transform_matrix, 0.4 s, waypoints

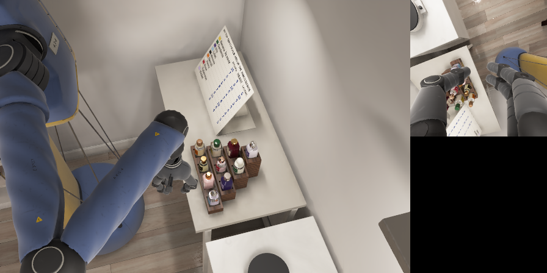R 436 -485 294, 0 0 -100, -92 40 0, 34, tips 0 -29 177, 15 27 178, -15 28 178. Base. Camera 383 -1058 1456, 14 54 -83, 97 -25 1
matrix: -0.401 -0.916 -0.005 0.436 -0.916 0.401 0.001 -0.485 0.001 0.005 -1.000 0.294; gripper: 0.034; thumb: 0.000 -0.029 0.177; index: 0.015 0.027 0.178; middle: -0.015 0.028 0.178
base: 0.000 0.000 0.000

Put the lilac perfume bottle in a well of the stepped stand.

done
